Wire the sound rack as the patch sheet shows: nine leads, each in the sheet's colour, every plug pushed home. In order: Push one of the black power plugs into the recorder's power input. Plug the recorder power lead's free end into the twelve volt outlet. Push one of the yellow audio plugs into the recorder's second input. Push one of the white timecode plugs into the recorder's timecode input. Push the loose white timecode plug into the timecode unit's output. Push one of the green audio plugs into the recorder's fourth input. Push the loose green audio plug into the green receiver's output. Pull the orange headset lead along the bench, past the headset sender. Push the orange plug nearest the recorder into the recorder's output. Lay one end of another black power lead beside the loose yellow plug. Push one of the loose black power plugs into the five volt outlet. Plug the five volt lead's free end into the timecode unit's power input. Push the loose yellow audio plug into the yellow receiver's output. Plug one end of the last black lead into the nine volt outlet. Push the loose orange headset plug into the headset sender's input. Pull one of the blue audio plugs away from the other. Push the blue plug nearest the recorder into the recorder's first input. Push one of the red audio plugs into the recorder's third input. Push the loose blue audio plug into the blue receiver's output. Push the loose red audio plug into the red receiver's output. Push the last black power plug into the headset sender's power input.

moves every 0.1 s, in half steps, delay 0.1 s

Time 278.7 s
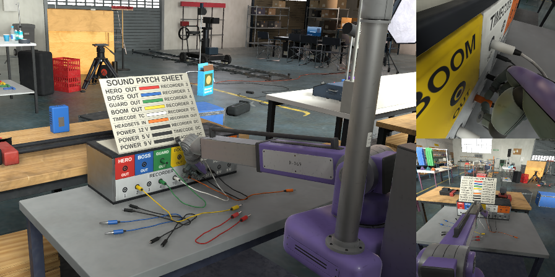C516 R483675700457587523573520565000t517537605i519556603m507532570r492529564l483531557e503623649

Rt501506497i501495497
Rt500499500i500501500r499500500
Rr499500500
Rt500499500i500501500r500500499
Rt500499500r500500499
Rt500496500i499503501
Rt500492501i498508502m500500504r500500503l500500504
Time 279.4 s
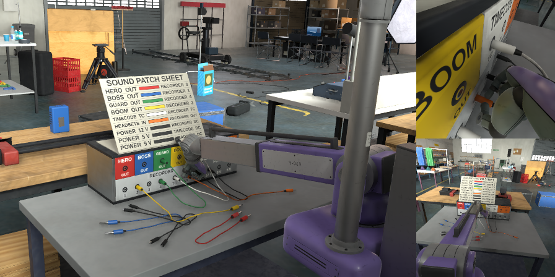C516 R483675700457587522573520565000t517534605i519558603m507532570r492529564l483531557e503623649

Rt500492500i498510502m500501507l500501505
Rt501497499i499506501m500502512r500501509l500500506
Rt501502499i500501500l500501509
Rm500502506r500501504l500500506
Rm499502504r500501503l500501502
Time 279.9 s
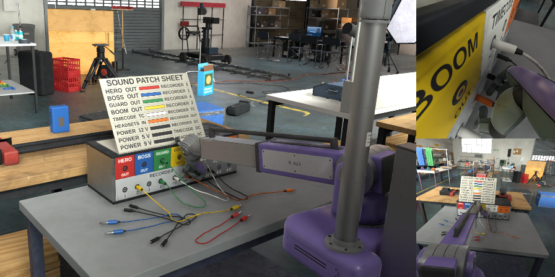C516 R483675700457587522573520565005t518530604i518566605m507534582r492530574l482531566e503623649

Rr500501503l500501502
Rm500501503
Rr499501503l500500504
R505494496m500501502l500500503
R511486489
R517478478
R521472467m500500501
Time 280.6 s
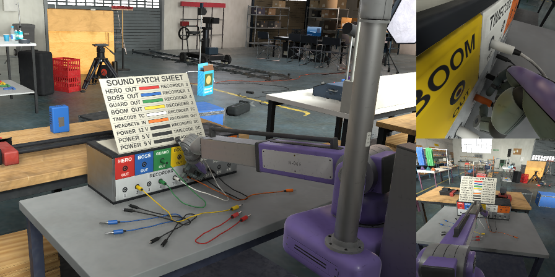C516 R484674699457587522573520565005t518531604i518566605m506536586r491531578l482532570e504621647

R527472456501500497500
R531474445504504494500
R538478432506506493500
R542478415507504491500
R540480400509498490500
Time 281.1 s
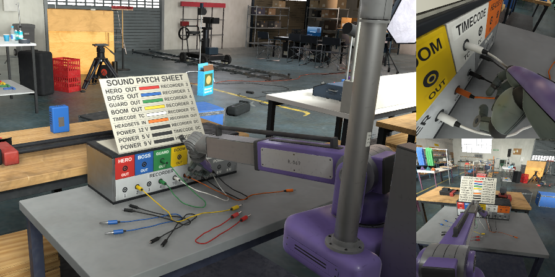C516 R491668685461588526576515564005t518531604i518565605m506536587r491531579l482532570e510617631

R531484395509488492500
R517490391510478493500t500498500i500501500
R500492387510474493500
R486494395507472495500
R477496414503466497500
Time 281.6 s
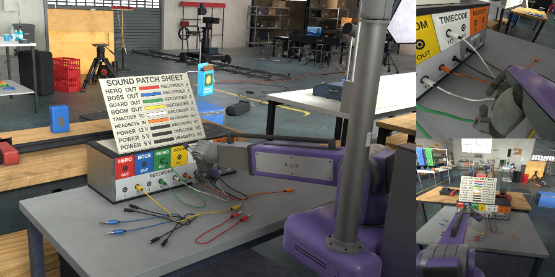C516 R495665658462588529566504575007t518529604i518566605m506536587r491531579l482532570e518617603

R468498431502460499500
R460498437500458500500
R454498437500458500500
R451500441501458502500
R449500441501458502500
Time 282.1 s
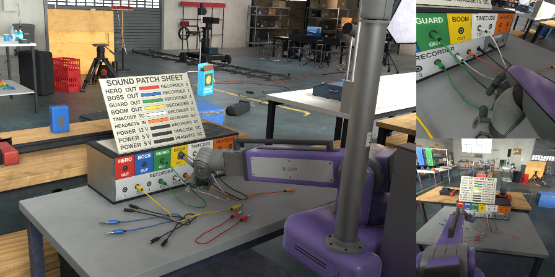C516 R485665640456588516537501593007t518529604i518566605m506536587r491531579l482532570e521617590

R449500441498458501500
R449502441500458500500
R447506442501456502500
R448506439501458502500
R450500439498458501500
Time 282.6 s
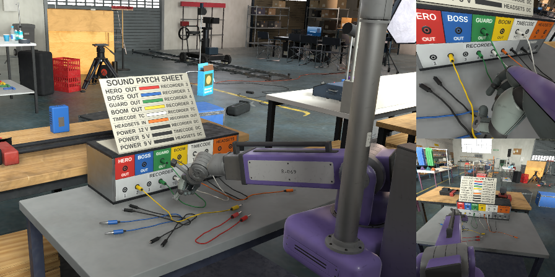C516 R472666625453588500502500600007t518529604i518566605m506536587r491531579l482532570e519618583

R454498437498458501500
R459500439501456502500
R471504443501458502500
R482504447499458503500
R490504452498458501500
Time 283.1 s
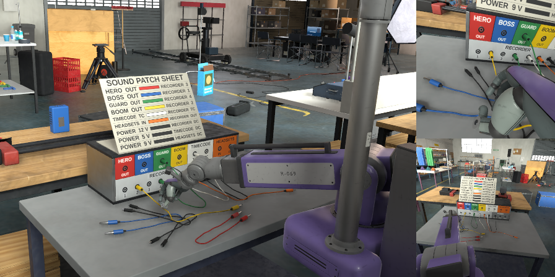C516 R462667608456589485466500594007t518529604i518566605m506536587r491531579l482532570e518619579

R496504456498456501500
R499506457498456501500
R504508457498458501500
R508510457498458501500
R512510456498458501500
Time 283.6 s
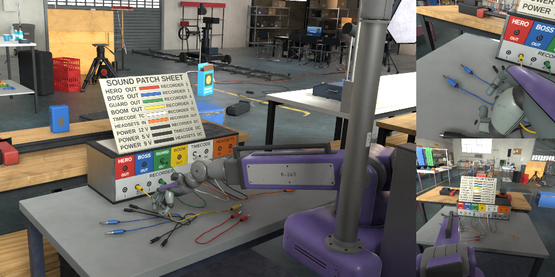C516 R461669596465589470435500576007t518529604i518566605m506536587r491531579l482532570e521621580

R514510457499458503500
R515510459498458501500
R514510461498456501500
R512510467498458501500
R511512469498464501500
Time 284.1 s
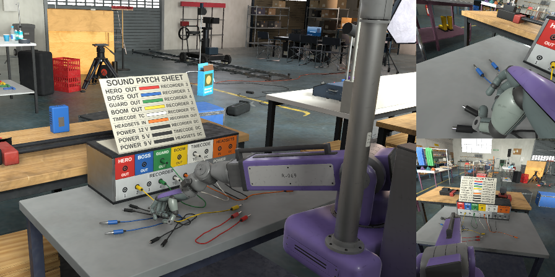C516 R465672585478589459412500548007t518529604i518566605m506536587r491531579l482532570e523623583

R511514474498472501500
R514524477498480501500
R518536481
R521542487
R517536495
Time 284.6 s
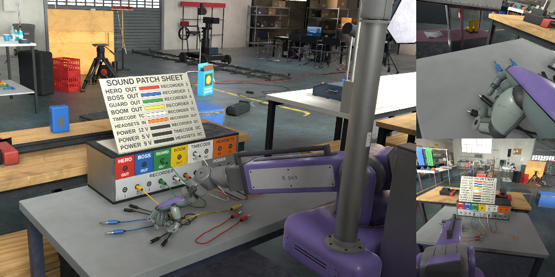C516 R468679579485588455405500531007t518529604i518566605m506536587r491531579l482532570e524630583

R513522499
hold
hold
hold
R500502500
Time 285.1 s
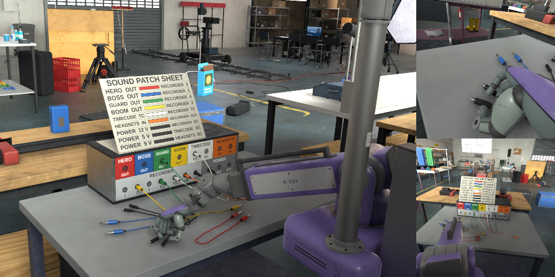C516 R470683578485588455405500531007t518529604i518566605m506536587r491531579l482532570e525632583

R501506502502498499500
R501508502501496497500
R501508502501494497500
R501508502
R501508502500498500500
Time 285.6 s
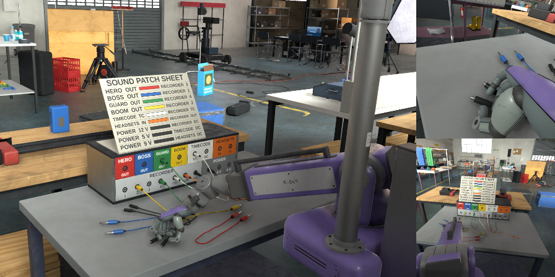C516 R470685579488589455404501528007t518529604i518566605m506536587r491531579l482532570e524633584

R501508502
R501508502
R503508501
R502498499
R502496499
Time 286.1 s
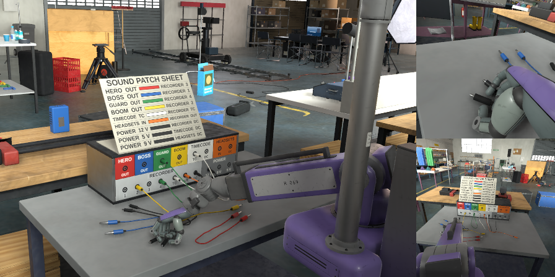C516 R470686579487589455404500528007t518529604i518566605m506536587r491531579l482532570e523635584

Ri499501501r501500499
hold
hold
hold
hold
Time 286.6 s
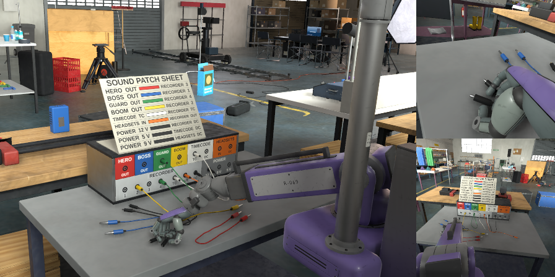C516 R470686579488589455404501528008t518529604i518567606m506536587r492532578l482532570e523634584

Rt500503500i501497499
Rt500505500i501495499
Ri501495499
Ri501495499
Ri501495499r499500500
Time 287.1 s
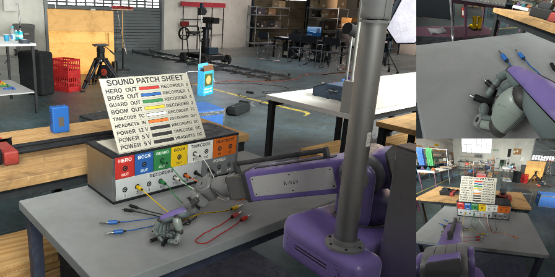C516 R470686579488589455404501528000t518534604i519561604m506536587r492532578l482532570e523634584

Rt499502500i500495499
Rt500502500i500496499
Rt500504500i500496499
Rt500501499i500498499m500500499r500500499
R503500501t501504497i501496497m500499496r500499496l501500497
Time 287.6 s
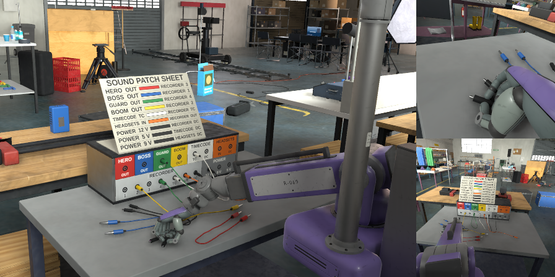C516 R470686579488589455404501528000t517535605i519557604m506536587r491532578l481532570e523634584

Ri501495497m500498496l502499496
Rm500498496r500499496
Rt500504498m500498496r500499496l502500496
Rm500498496r500499496l502500496
Rm500499496r500499496l501500496
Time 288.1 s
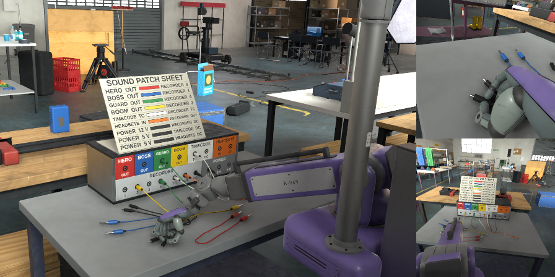C516 R470686579488589455404501528000t518536605i519556603m507534580r491530573l483531564e523635584

Rm500499496r500499496l501499496
Rm500499496r500499496l500500497
R500502500m500499496r500499496
hold
Rm500500497r500500497
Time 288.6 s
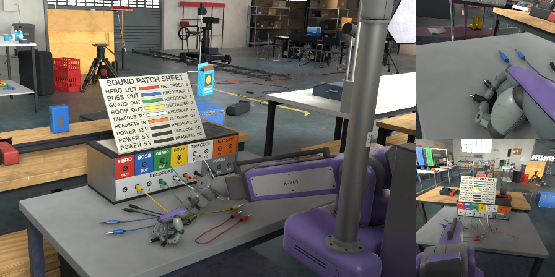C516 R470686579488589455404501528000t518536605i519556603m507532575r491529568l483531559e523635584

hold
hold
hold
R502500499r500500497
R501500491
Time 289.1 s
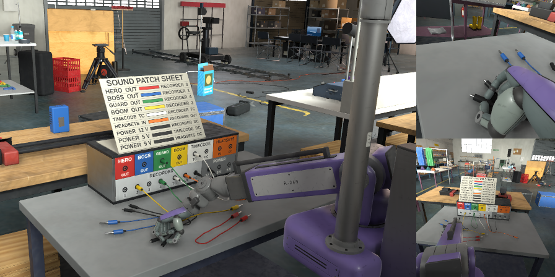C516 R470686579488589455404501528000t518536605i519556603m507532573r492529567l483531559e523635584

R497500482
R497500477
R497500477
R497500477
R497500477
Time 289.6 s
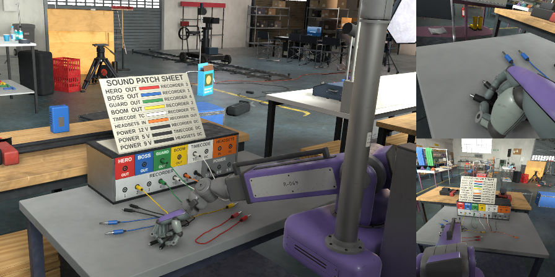C516 R469686574488589455404501528000t518536605i519556603m507532573r492529566l483531559e523634580

hold
hold
hold
hold
hold
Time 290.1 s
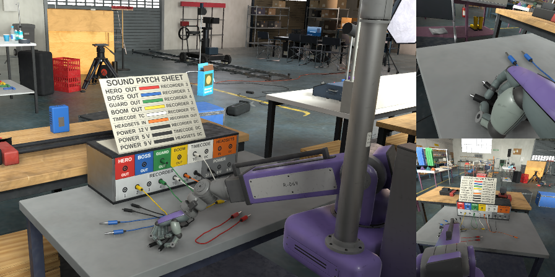C516 R468686572488589455404501528000t518536605i519556603m507532573r492529566l483531559e523634579

R502496499
R502492499
R508492499
R516494497
R522498495
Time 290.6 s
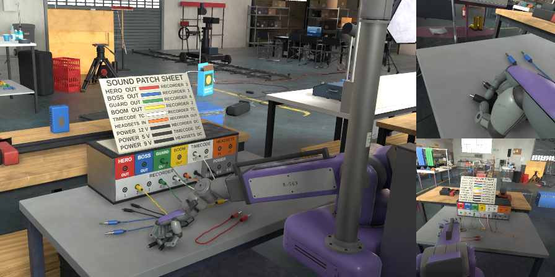C516 R470685572488589455404501528000t518536605i519556603m507532573r492529566l483531559e524634578

R520500496
R514502498
R508502499
hold
R502500499
